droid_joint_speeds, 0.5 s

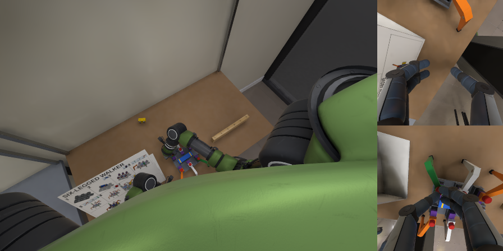R joints -35 -10 97 40 -85 90, 298 17 112, 0 0 -100, 53 -85 0, 0, tips 0 -9 145, 12 6 147, -12 8 147. L joints -43 -40 117 39 -86 73, 105 105 116, 0 1 -100, -81 -59 -1, 40, tips 0 29 146, 12 -28 147, -12 -28 147. Torso joints 845. Base. Camera 85 -17 1006, 36 -12 -92, -32 -95 0

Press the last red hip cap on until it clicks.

[0.00, 0.01, -0.09, 0.00, 0.06, -0.05, 1.00, 0.000, 0.034, -0.017, 0.000, -0.030, -0.012, 0.000, -0.026, -0.013, 0.00, 0.00, 0.00, 0.00, 0.00, 0.00, 0.68, 0.000, 0.000, 0.000, 0.000, 0.000, 0.000, 0.000, 0.000, 0.000, 0.000, 0.000, 0.000, 0.000]
